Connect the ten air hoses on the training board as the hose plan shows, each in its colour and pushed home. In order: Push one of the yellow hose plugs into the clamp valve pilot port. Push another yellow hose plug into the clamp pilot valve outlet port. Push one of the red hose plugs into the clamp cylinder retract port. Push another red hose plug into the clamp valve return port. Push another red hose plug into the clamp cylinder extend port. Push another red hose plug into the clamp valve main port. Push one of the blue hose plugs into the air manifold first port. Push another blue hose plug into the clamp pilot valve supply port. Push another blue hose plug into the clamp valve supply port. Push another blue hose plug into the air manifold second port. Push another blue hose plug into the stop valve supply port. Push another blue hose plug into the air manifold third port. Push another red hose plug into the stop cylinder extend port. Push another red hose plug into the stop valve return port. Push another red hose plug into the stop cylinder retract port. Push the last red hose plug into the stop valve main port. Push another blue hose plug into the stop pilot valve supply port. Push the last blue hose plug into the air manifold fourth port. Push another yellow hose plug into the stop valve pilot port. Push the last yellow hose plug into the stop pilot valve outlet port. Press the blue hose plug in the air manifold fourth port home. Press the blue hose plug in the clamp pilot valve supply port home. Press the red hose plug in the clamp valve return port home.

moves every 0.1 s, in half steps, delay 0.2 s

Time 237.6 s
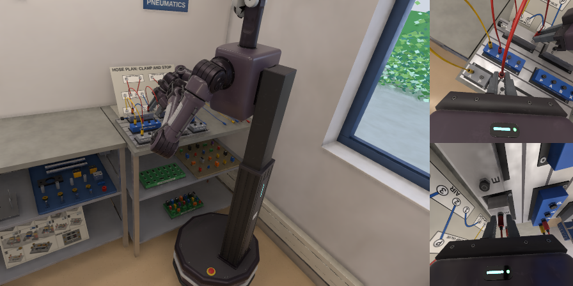C531 R424672621448582475544500410022e534626625 L446657572450582528548499588012e470638471

R536452521510496507500
R537466526518492514500
R534484528523488517500e551518508
R531496531526488517500
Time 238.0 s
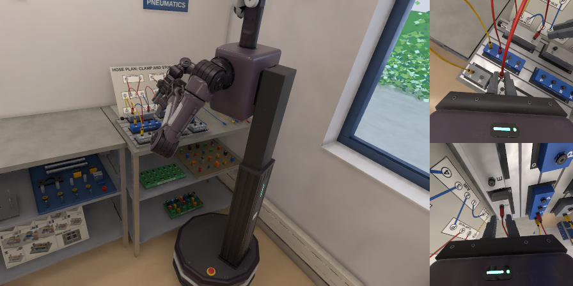C531 R430661625447581477545504411022e539626630 L446657572450582528548499588012e470638471

R533504530530488515500
R534502531530486515500 L500500500
R537500531532484514500 L497500506500498500500
R538498536531484513500 L493502510500496500500
